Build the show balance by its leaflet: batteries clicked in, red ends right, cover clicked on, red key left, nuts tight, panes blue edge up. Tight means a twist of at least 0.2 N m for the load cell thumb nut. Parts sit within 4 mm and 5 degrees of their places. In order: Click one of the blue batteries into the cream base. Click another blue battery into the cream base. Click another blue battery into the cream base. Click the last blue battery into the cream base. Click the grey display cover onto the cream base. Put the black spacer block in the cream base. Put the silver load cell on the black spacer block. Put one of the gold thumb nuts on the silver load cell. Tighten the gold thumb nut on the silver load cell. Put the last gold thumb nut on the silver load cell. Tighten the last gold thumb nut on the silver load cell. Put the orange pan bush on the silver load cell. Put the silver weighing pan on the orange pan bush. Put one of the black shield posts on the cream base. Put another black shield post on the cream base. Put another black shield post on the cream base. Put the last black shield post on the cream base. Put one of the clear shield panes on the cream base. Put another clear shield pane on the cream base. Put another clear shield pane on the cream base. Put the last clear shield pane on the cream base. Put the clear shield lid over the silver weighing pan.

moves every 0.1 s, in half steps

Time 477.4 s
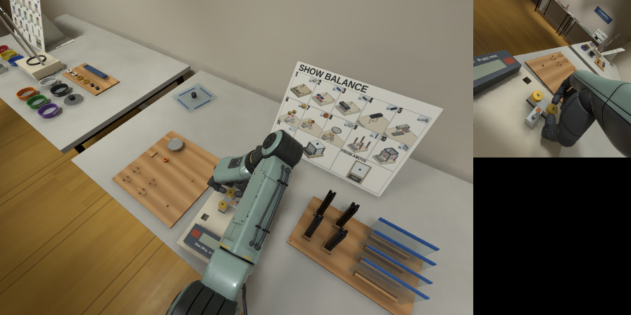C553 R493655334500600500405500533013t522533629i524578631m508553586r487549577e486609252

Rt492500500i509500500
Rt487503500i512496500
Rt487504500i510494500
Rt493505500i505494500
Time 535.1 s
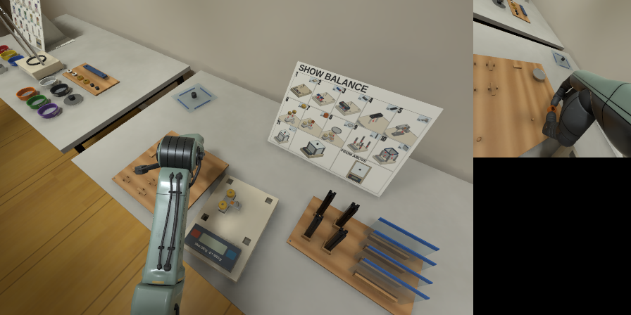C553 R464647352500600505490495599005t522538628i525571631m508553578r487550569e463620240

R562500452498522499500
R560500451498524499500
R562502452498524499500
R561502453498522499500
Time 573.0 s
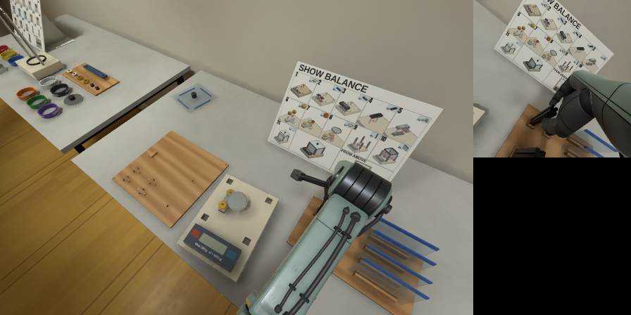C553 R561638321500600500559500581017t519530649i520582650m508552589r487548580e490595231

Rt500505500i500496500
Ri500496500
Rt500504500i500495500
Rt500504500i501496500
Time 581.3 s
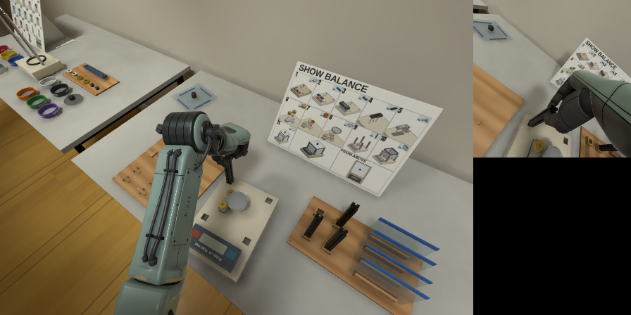C553 R492630347500600500556499583000t520542648i522570649m508554576r486551567e465597238

hold
hold
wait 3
R498498499
hold
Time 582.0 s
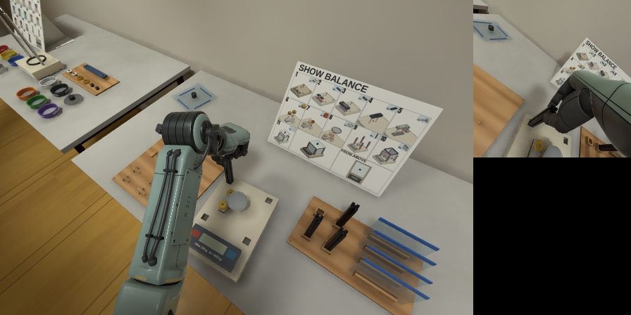C553 R492630347500600500556500583000t520542648i522570649m508554576r486552567e465597238

hold
hold
R500500500
R500502500
hold
R500504500
hold
R500500500
hold
R500500500
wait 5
R500498500
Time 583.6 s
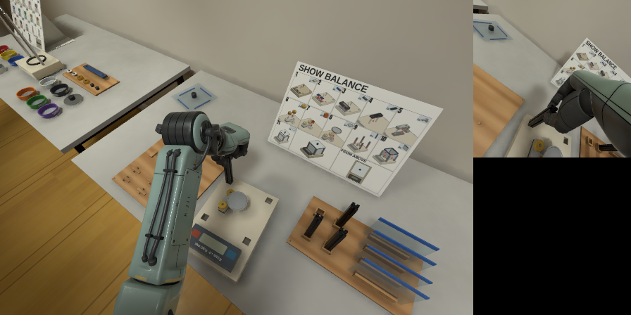C553 R492630347500600500556499583000t520543647i522570649m508554576r486552567e465597238

hold
hold
R501500503
hold
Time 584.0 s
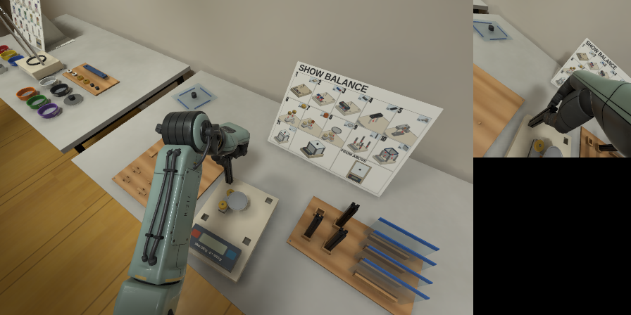C553 R492630347500600500556500583000t520543648i522570649m508554576r486552567e465597238

R500500500
R501502498
hold
R500504500
hold
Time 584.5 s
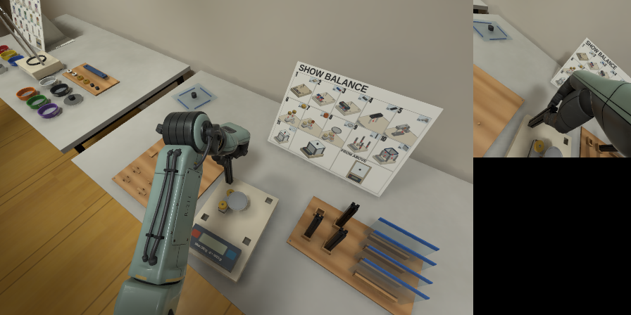C553 R492631347500600501556499583000t520543647i522570649m508554576r486552567e465597238

R500500500
hold
R500500500t500506498
hold
hold
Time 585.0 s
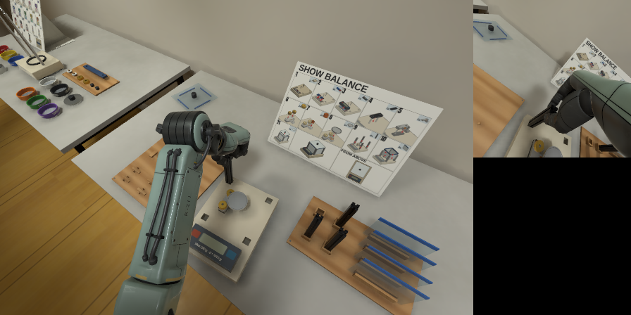C553 R492630347500600500556500583000t520543647i522570649m508554576r486552567e465597238

hold
R500498500
R500496500
R500496500
R500496500
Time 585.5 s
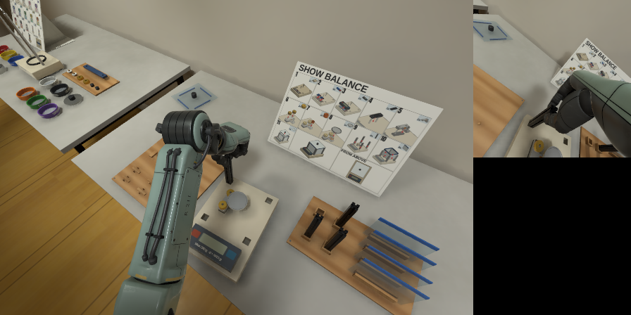C553 R492630347500600500556500583000t520543647i522570649m508554576r486552567e465597238

hold
hold
R500498500
hold
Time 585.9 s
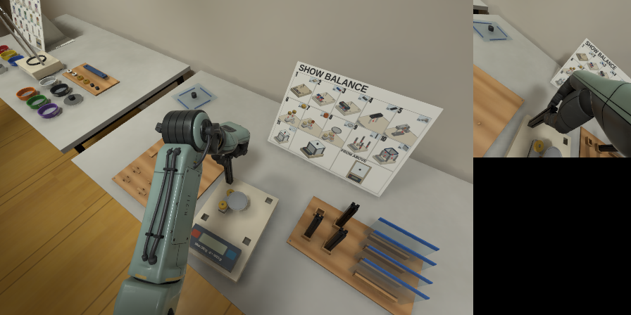C553 R492630347500600500556500583000t520543647i522570649m508554576r486552567e465597238

hold
hold
R500500500
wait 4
R500500500
R500502500
hold
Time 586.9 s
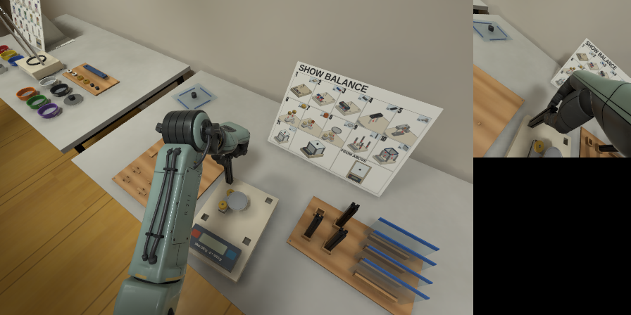C553 R492630347500600500556500583000t520543647i522570649m508554576r486552567e465597238

hold
R500502500
hold
R500502500
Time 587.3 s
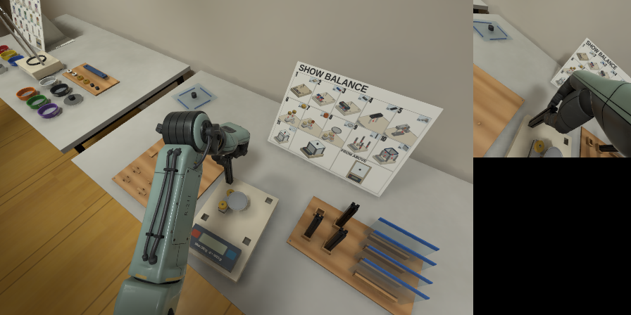C553 R492631348500600500556500583000t520543647i522570649m508554576r486552567e465597238

R500502500
hold
R501502498
R501504498
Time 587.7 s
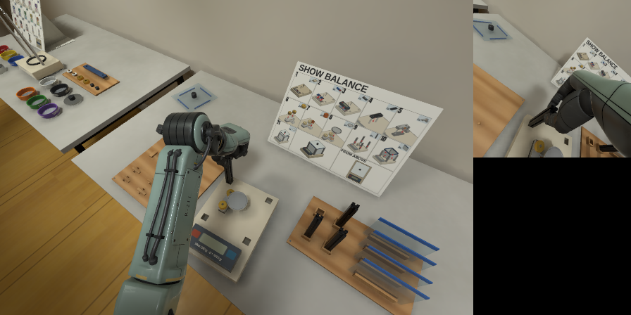C553 R492631347500600500556500583000t520543647i522570649m508554576r486552567e465597238

R500506500
R500506500
R500504500
R500504500
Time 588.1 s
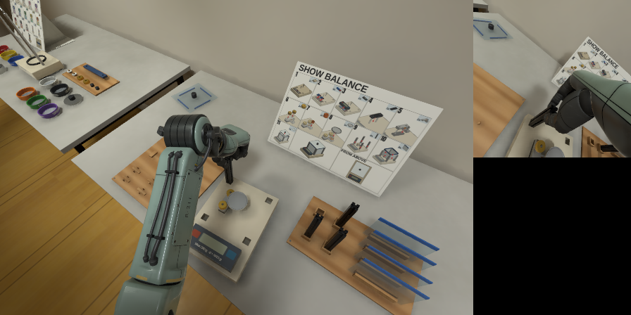C553 R492633348500600500556499583000t520543647i522570649m508554576r486552567e465597238

R498506499
R498506499
R500504500
R501504498
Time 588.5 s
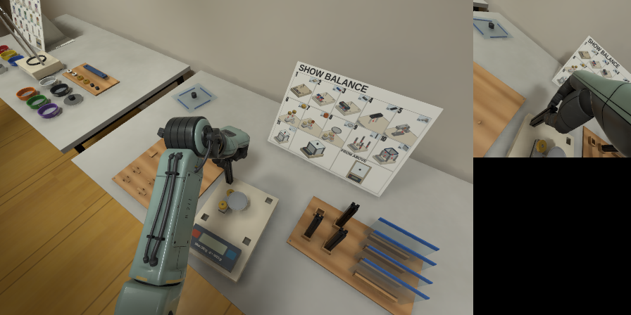C553 R492634347500600500556500583000t520543647i522570649m508554576r486552567e465597238

R501504498
R500504500
hold
R500500500
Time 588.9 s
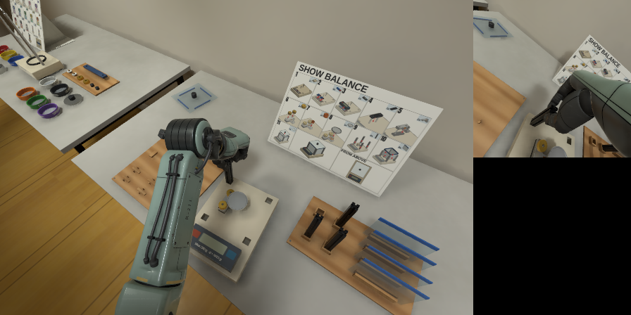C553 R492635347500600500556500583000t520542647i522570649m508554576r486552567e465597237

R500502500
hold
R500502500
R500502500
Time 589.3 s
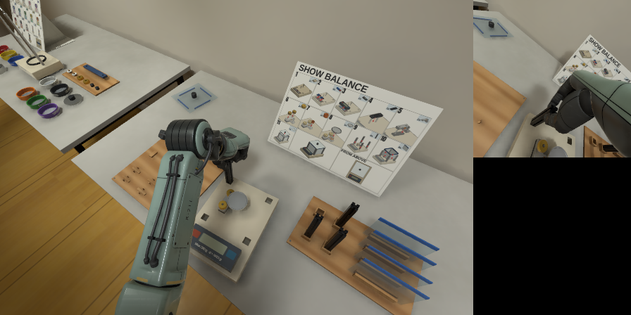C553 R492635347500600500556499583000t520543647i522570649m508554576r486552567e465597237

R500502500
R501502498
R499502497
R498502499
